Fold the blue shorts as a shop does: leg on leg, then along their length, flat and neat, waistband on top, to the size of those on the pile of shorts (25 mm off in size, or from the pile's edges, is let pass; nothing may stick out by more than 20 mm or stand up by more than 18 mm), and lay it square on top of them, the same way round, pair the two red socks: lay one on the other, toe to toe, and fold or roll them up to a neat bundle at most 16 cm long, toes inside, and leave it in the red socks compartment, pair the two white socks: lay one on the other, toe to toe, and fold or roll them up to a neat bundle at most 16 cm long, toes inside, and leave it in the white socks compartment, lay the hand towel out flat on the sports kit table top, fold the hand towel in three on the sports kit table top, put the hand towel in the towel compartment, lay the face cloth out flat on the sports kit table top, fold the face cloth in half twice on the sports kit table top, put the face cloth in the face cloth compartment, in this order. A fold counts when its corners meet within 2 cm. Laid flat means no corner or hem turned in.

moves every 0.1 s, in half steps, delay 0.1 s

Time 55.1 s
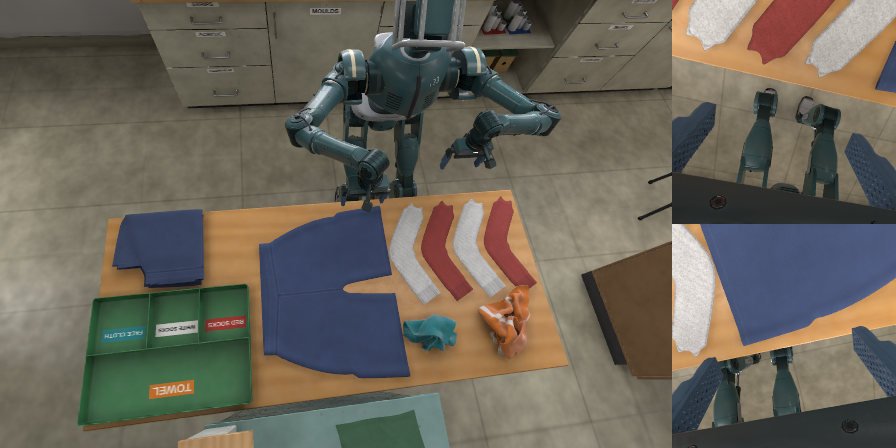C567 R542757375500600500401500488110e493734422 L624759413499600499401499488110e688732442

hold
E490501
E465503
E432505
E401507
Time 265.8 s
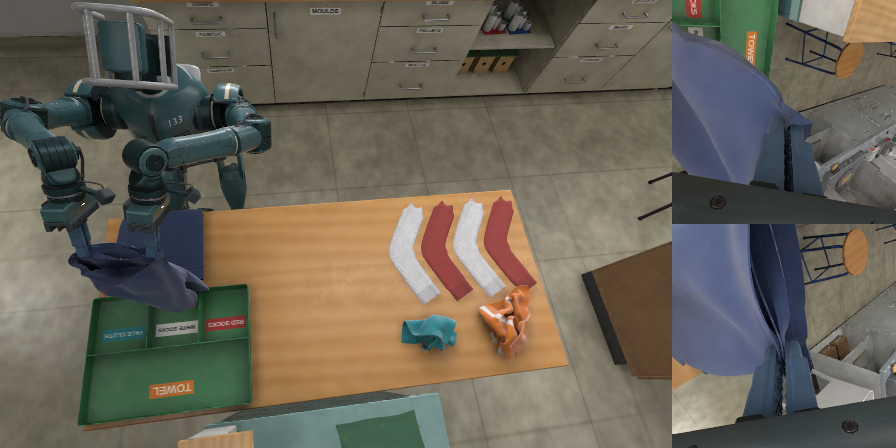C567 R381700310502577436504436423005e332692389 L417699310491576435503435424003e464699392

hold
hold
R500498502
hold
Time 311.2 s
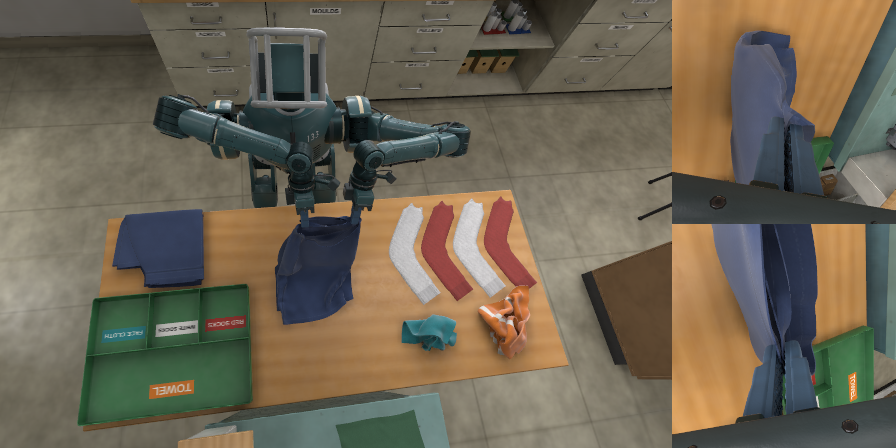C567 R497745349507590457516457411005e422682388 L533744352494589455511456411003e603716407

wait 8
R498500498 L500500498 B499500500
R498500496 L498500496 B497501500
R498498494 L496500494 B496502500
R497498492 L497498492 B496502500
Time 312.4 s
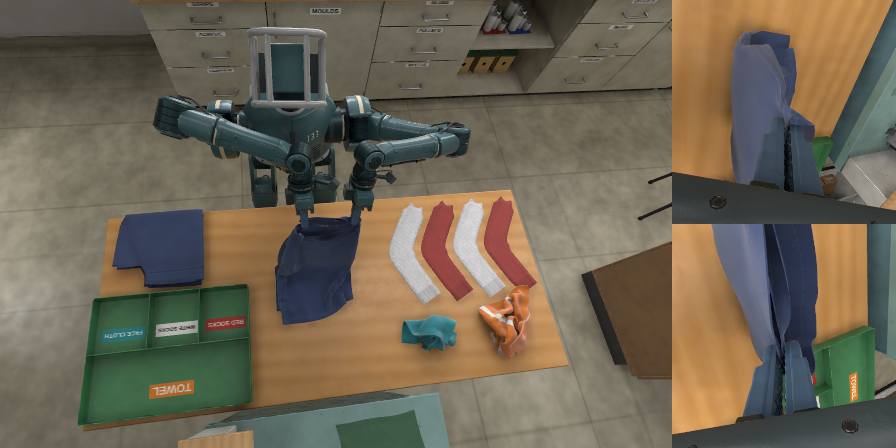C567 R497745349507590458516457411005e421683389 L533745352494589455511456411003e603716407

R497500488 L497500488 B495502500
R495500486 L495500486 B494503500
R495500486 L495498484 B492503500
R495498484 L495498482 B491504501
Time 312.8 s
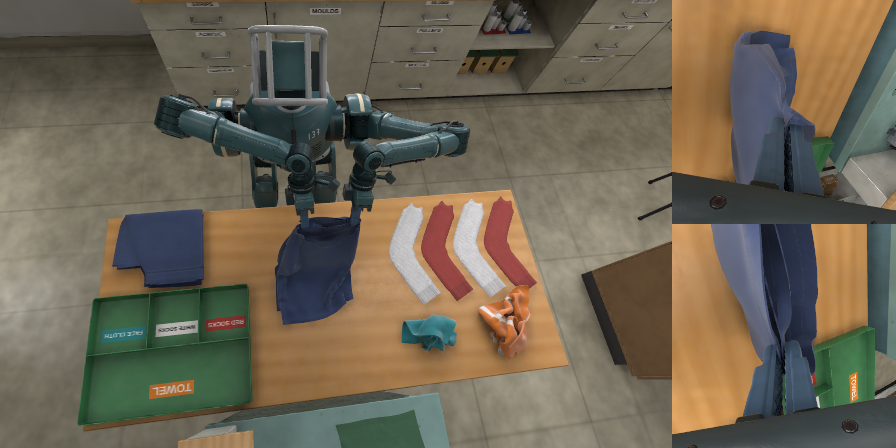C567 R497745349507590458516457411005e422683390 L533745352494589455511456411003e602716407

R493500480e498500498 L493500480 B490504501
R492498477 L493500480 B490505500
R494498478 L494500478 B489505500
R492500473 L492500473e487492489 B488505500
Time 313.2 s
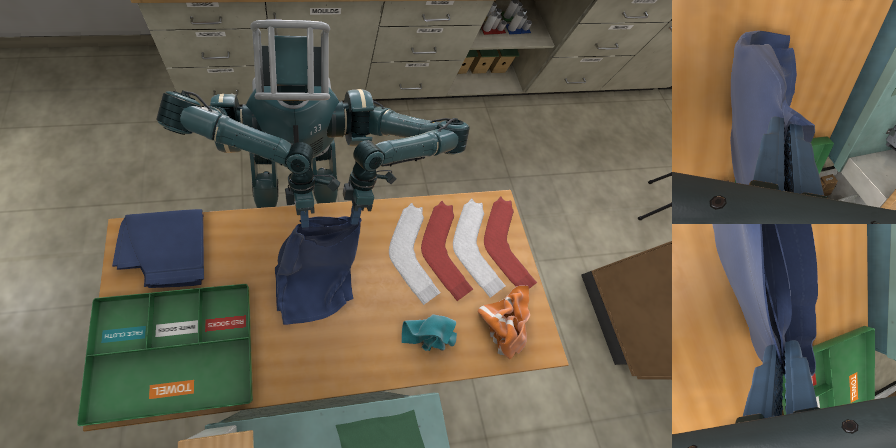C567 R497745349507590458516457411005e423684393 L533744352494589455511456411003e602715409

R492500473 L492500473 B487505500
R490500471 L490498471 B486506500
R490498471 L490498469 B486507501
R490498469 L492500469 B486507501
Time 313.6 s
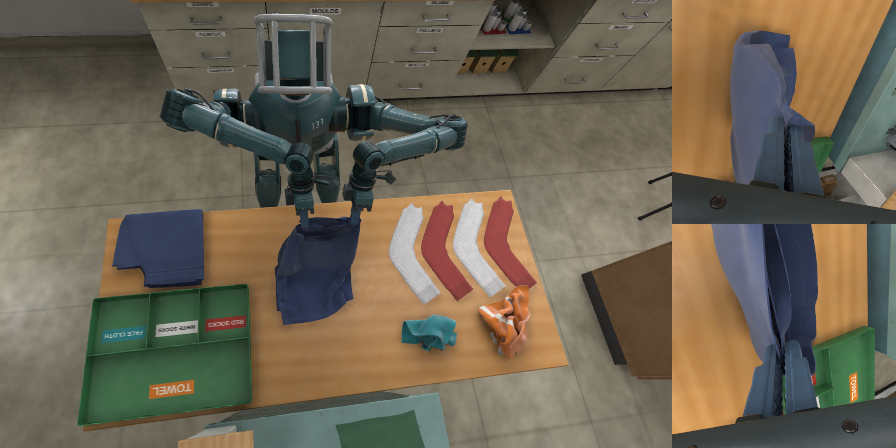C567 R497745349507590458516457411005e423686396 L533744352494589455511456411003e600714412

R490500467 L490500469 B485507500
R490500467 L490500469 B484506500
R488498469 L490498467 B484506501
R488498469 L490498467 B484507501
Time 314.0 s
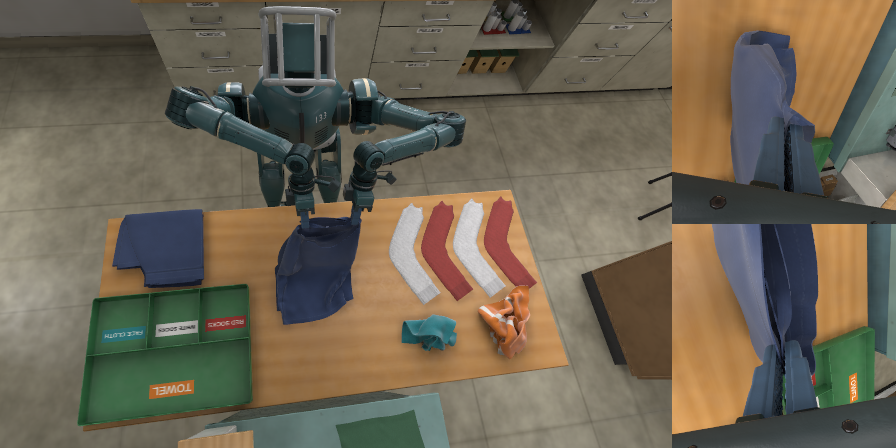C567 R497745349507590458516457411005e425688400 L533744352494589455511456411003e599714415

R490500467 L488500465 B484507500
R490500465 L490502467 B484507500
R488500467 L490500467 B484507500
R488500467 L490498467 B485507501
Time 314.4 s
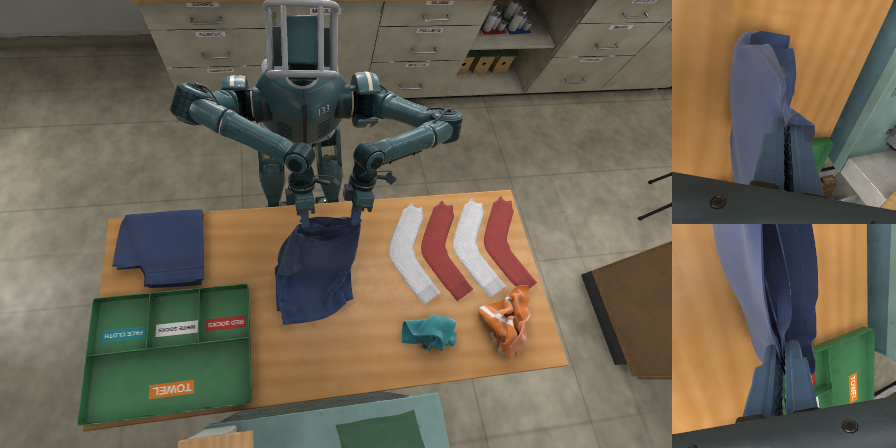C567 R497745349507590458516457411005e426690405 L533745352494589455511456411003e597714418

R490498467 L490498467 B485507501
R490498467500502500500 L490500467 B485507501
R490500469 L490500469 B485506500
R492498473 L490498471 B486506500
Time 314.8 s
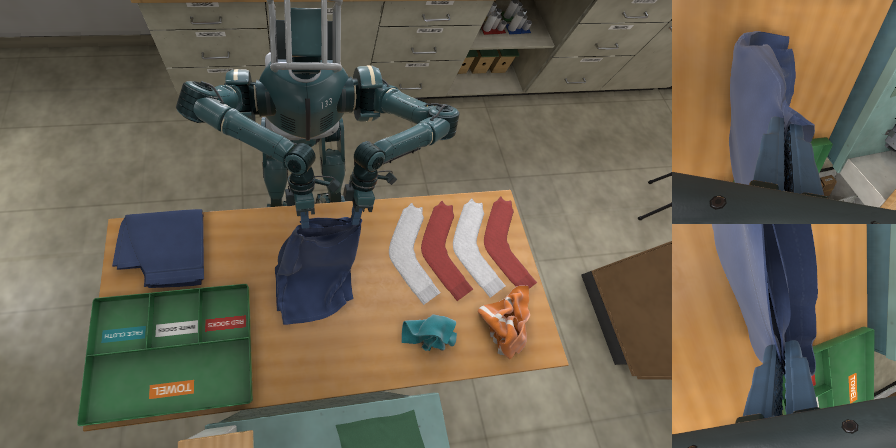C567 R497745348507590458516457411005e429692409 L533744352494589455511456411003e595714421

R492500473 L490500471 B487506500
R492500471 L492500473 B487506500
R494500473 L494500475 B488505500
R492498477 L492498477 B489505501
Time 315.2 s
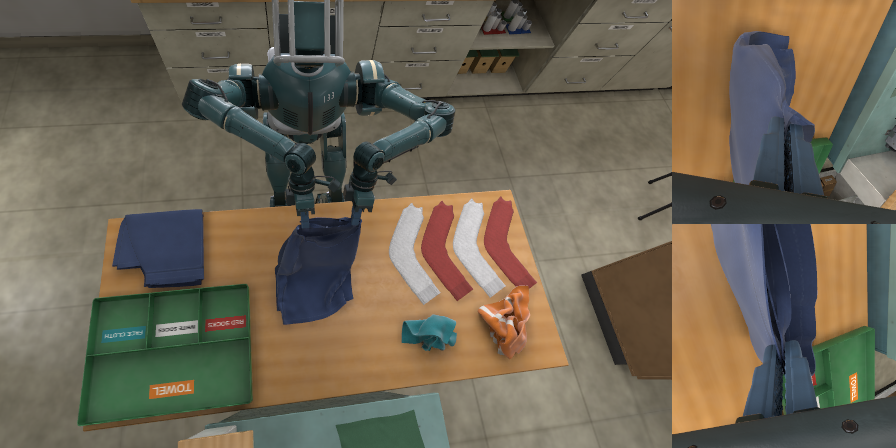C567 R497745348507590458515457411005e431694413 L533745352494589455512456411003e593714423

R491500479 L492500477 B489505501
R494500479 L494500479 B490504500
R495498484 L495498484 B491503500
R493498485 L495498486 B493503500
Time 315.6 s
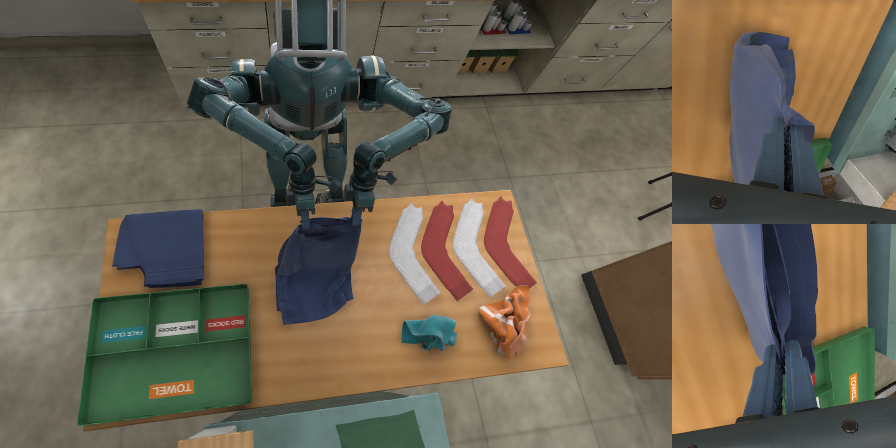C567 R497745349507590458516457411005e433696416 L533745352494589455512456411003e591715426

R495500486 L497500486 B494503500
R497500488 L497500488 B495503500
R499500492 L497500492 B496502500
R498498496 L498500496 B497501500
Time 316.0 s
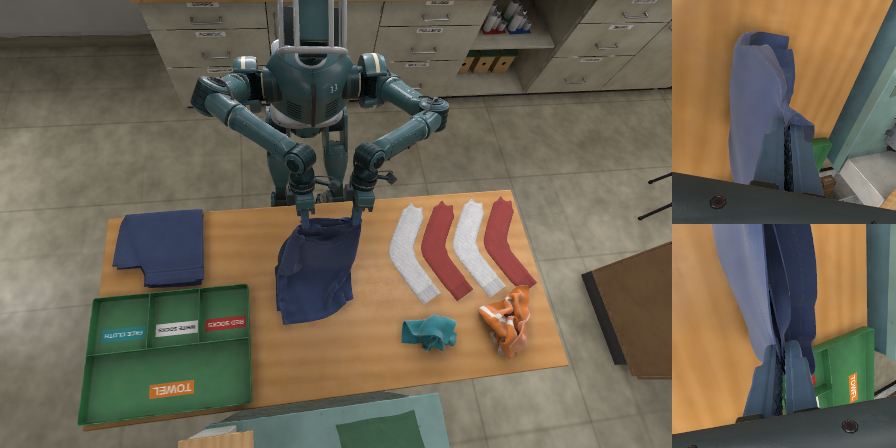C567 R497745349507590458516457411005e435697417 L533744352494589455512456411003e589715427

R498498498 L500500496 B498501500
R498500498
hold
hold
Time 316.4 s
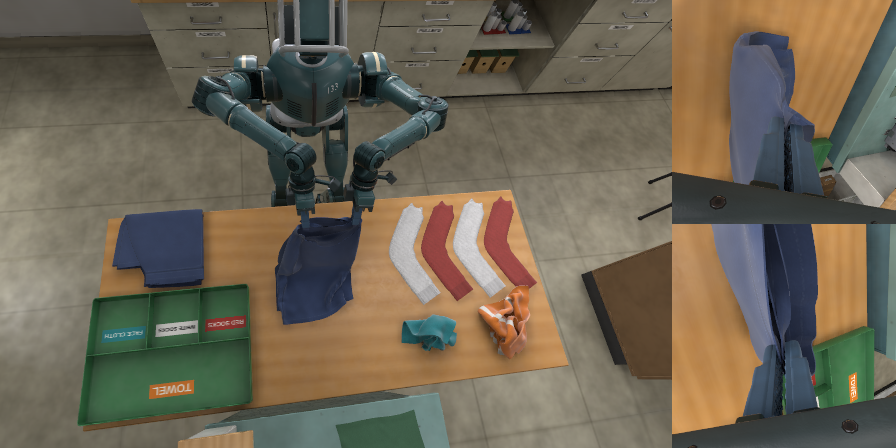C567 R497745349507590458516457411005e435697418 L533744352494589455512456411003e589715428

hold
hold
hold
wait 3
Re495510492
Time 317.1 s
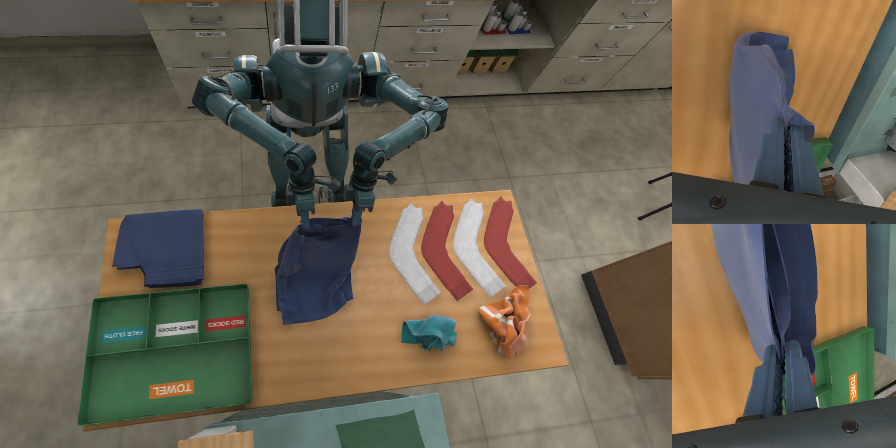C567 R497745349507590458516457411005e435698418 L533744352494589455512456411003e589715428

Re487524481
Re486534475
Re486540473
Re490542473 L500500500
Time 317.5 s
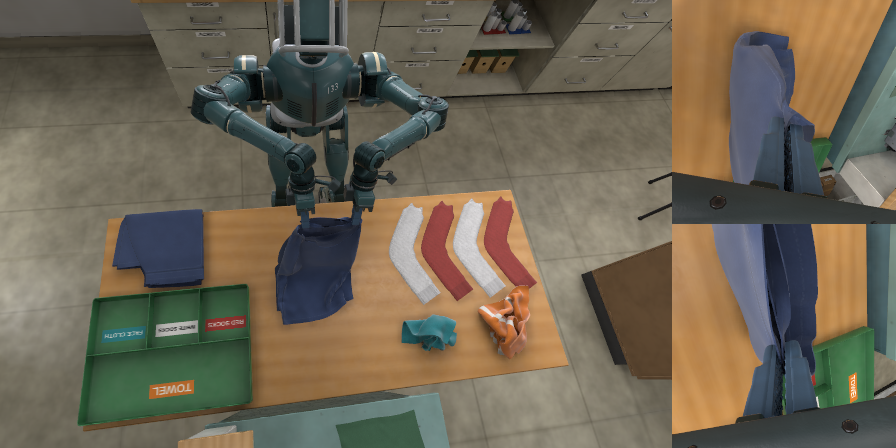C567 R497745349507590458516457411005e433702415 L533745352494589455512456411003e589715428

Re492542473
R500500500e494542475
R500504504e496538480 L500504504
R499514512502500500500e491524489 L499514512502500500500
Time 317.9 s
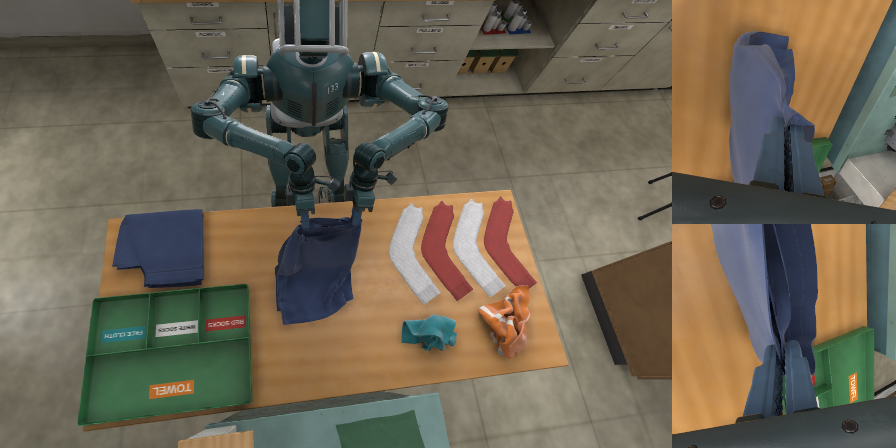C567 R497745349507590458515457411005e431711409 L533744352494589455512456411003e589715428

R496524522 L498524522504500500500
R496534532504502500500 L496532528504500500500
R493542538506502500500 L494538532504500500500
R493544538506502502500 L493540534506500500500
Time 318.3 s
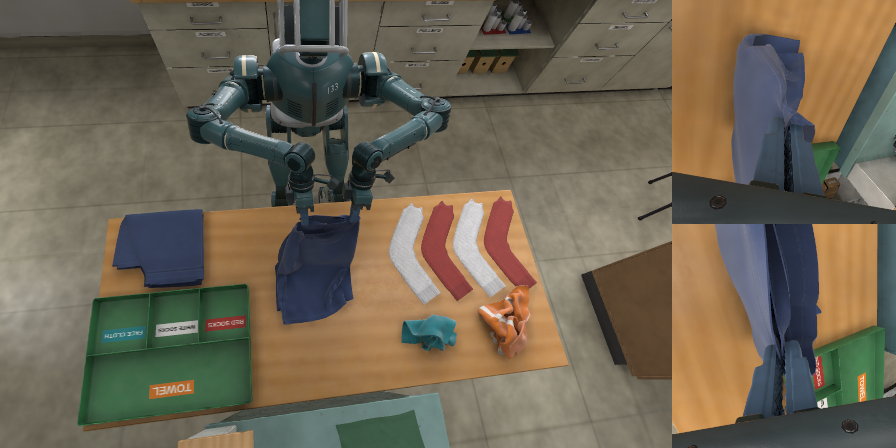C567 R497751354506591459515459410005e428715408 L533750356494590457512458410003e591716428

R495542538506502502500 L493540538506502500500
R493540538506502500500 L495540538506502500500
R491540537506502500500 L495542538506500502500
R491540533506502500500 L493542538506500500500
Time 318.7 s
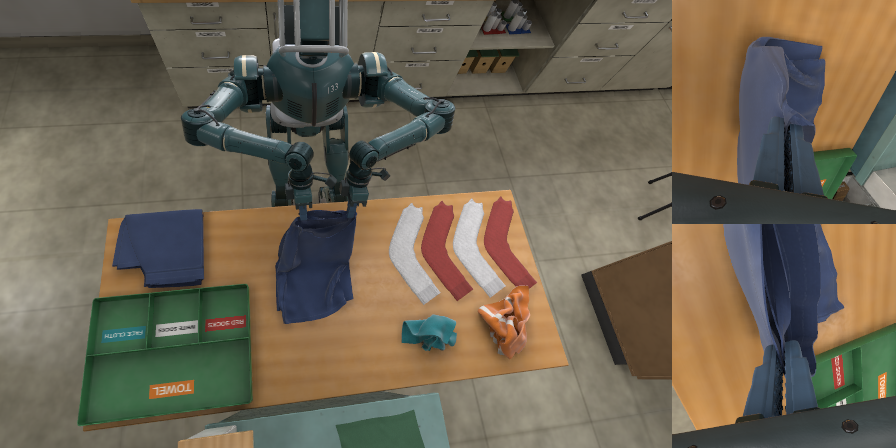C567 R495760362505592462514462409005e423717408 L532759364493591460511461409003e595719430

R494542532506502500500 L495542538506500500500
R496546532506502500500 L495544536506500500500
R498546532 L497544534
R498544532504502502500 L498542532504500500500
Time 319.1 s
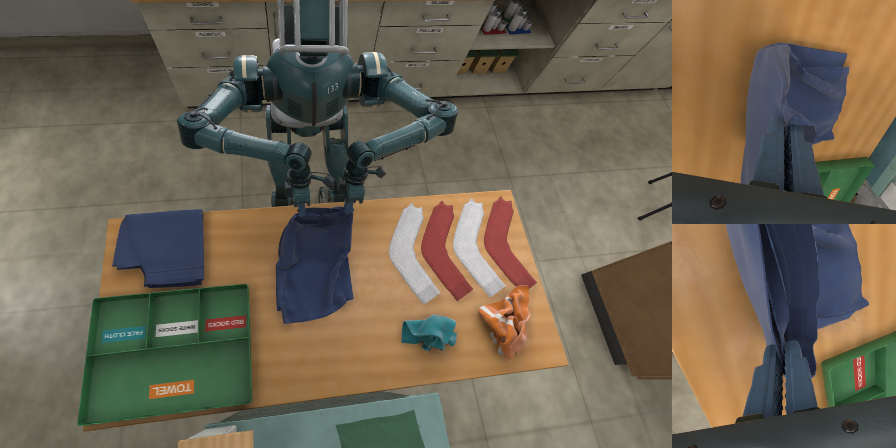C567 R494769368504594465513465407005e420720407 L530768372493593463511464407003e599722430

R495544534506502502500 L495542534506500500500
R493544534506502500500 L495542534506500500500
R493548536506502500500 L495542536506502500500e510512503
R495548538506502500500 L495544536506502500500e510510503
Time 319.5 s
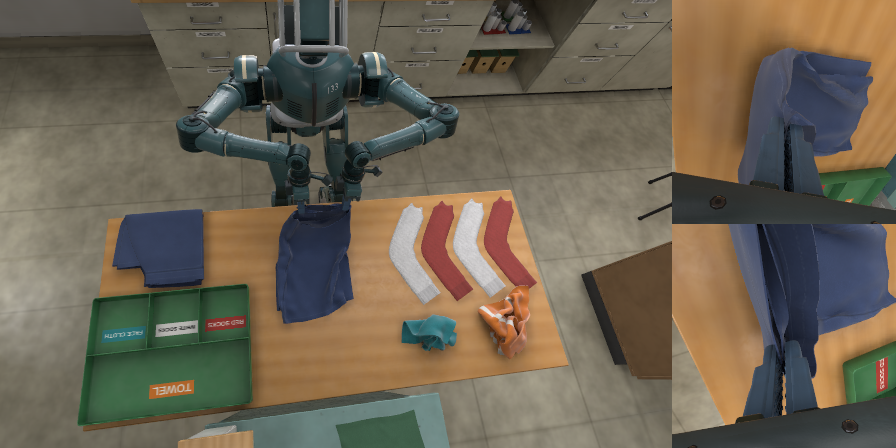C567 R493778376503595468512468406005e418723407 L530777379493594467511467406003e601726431

R497544536506500500500e494530494 L497542534506500502500e508510503
R498540532506498500500e493582481 L498540530
R496536528e494636477 L496536526504500500500
R494538526504502500500e503648486 L496538528504500500500e498506498
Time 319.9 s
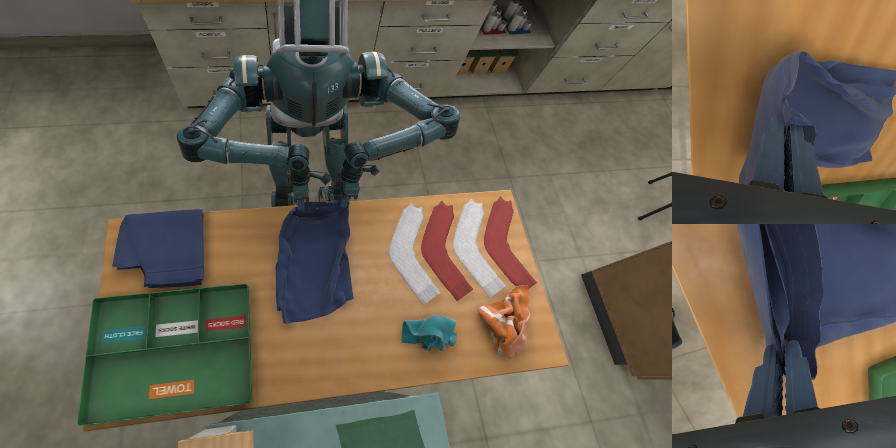C567 R493787383503596472513472405005e417733405 L529786386491595469512470405003e603728431

R494542528504502502500e508630497 L496542532506500500500e506518498
R496544530504500502500e514602505 L498542532506500500500
R498546530506500500500e509588511 L498544532506500500500
R496546532506500500500e509576515 L498544532504500500500
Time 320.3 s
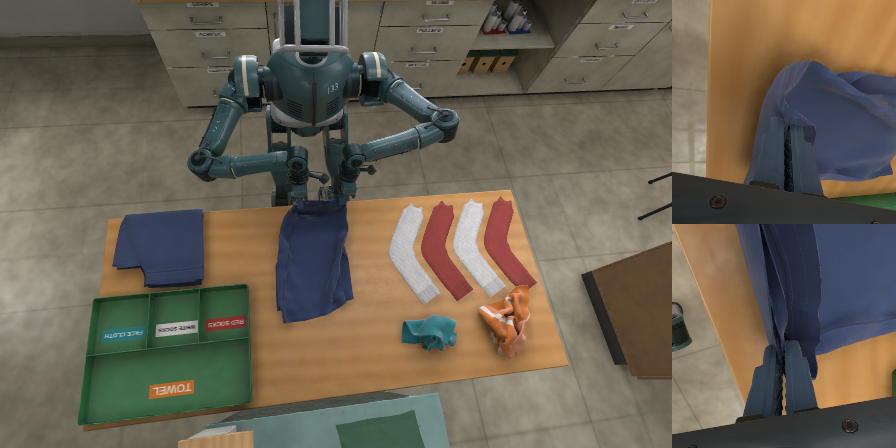C567 R491796389502597475512475404005e418760403 L528795392491596473511474404003e604731431

R495546534504500502500e505574518 L497546534504500500500
R496546532504500502500e504564520 L497544534506500500500
R498548532506500500500e502558522 L497546536506500500500
R498548532506500500500e500552522 L495546534506500500500
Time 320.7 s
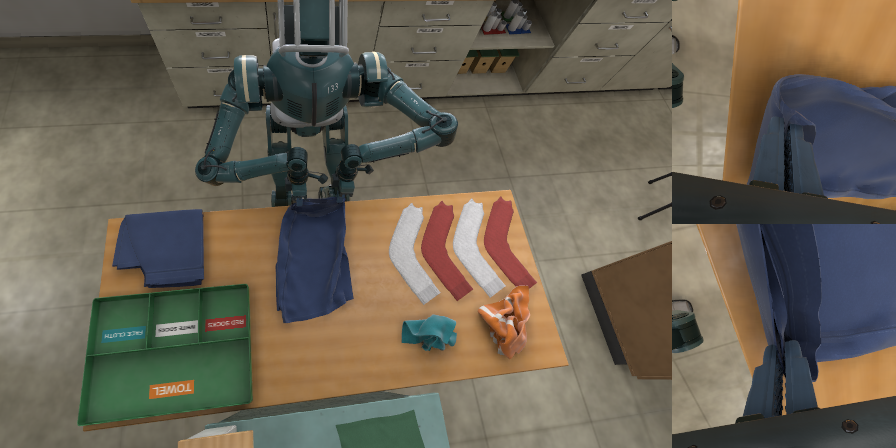C567 R491806396502598478512478403005e419775407 L528805399491597476512477403003e604735430

R496548532e498548524 L496548532504500500500
R496544530504500502500e498542522 L498546530504500500500
R496538528506500500500e498536522 L498540526504500500500
R498532522e499528518 L499532520504500500500
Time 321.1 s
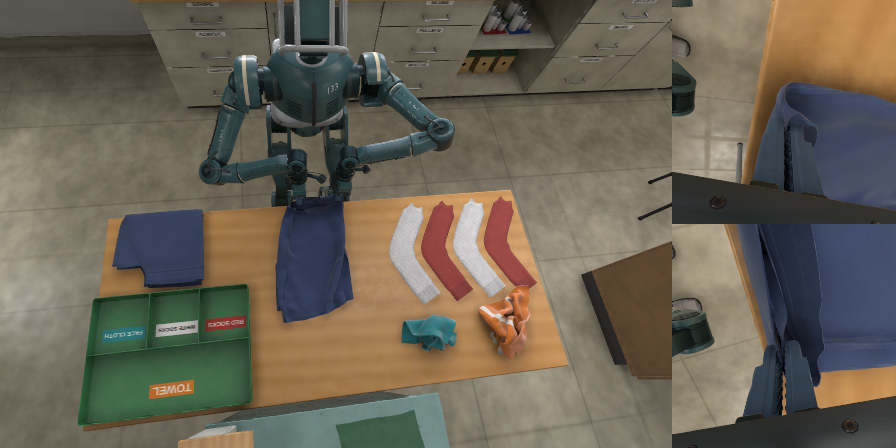C567 R490816402501598481512481403005e419786412 L527814406491597479512480403003e604741429

R499526516e499520514 L497526516504500500500
R499516510502500500500 L497518510
R500506506
hold
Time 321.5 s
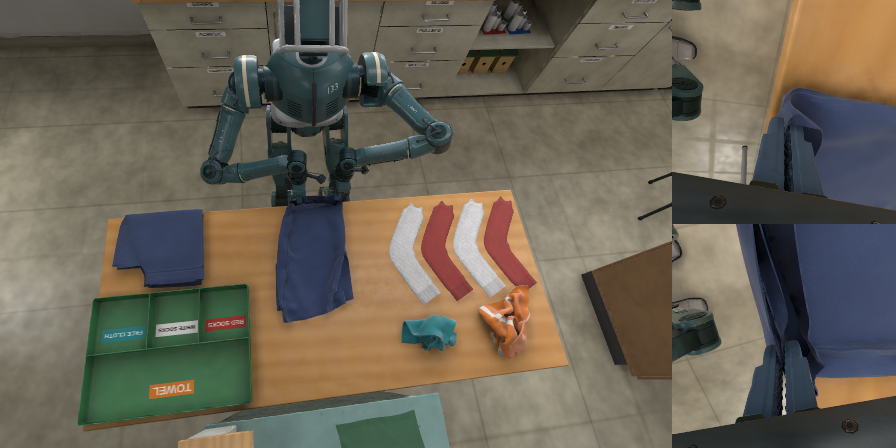C567 R490820405502598483512483402005e418790415 L526819408491598481512482402003e603744428

R500500500
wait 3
R500502498 L500500498
hold
hold
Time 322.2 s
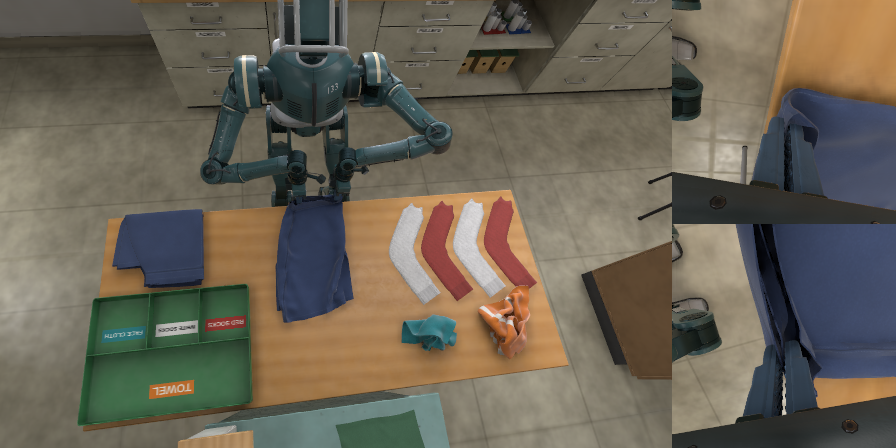C567 R490821405502598483512483402005e418790415 L526819408491598481512482402003e603744428

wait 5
R500502506496500500500e503514510 L500504506494500500500
R499506514490500499500e504528520 L499508512490500499500
R500512522484502499500e504538526 L499514518484500499500
R500514522482502499500e502538528 L499518520480500497500
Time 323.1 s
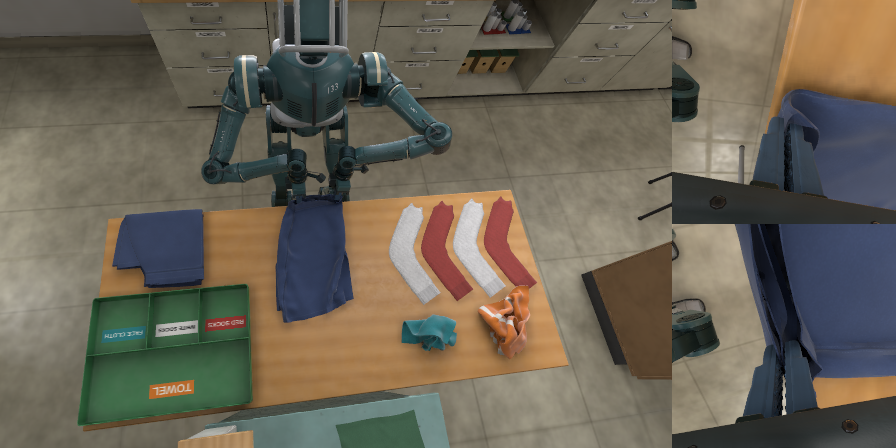C567 R490821406502598480512479403005e419793417 L526820409491597477512478403003e603744428

R498518522480500499500e498536532 L498520522480500497500
R497520520480500497500e493532534 L497522520480500499500
R497522518480500497500e491530533 L497524520480500499500
R497522516482500499500e492524529 L497524518482500497500
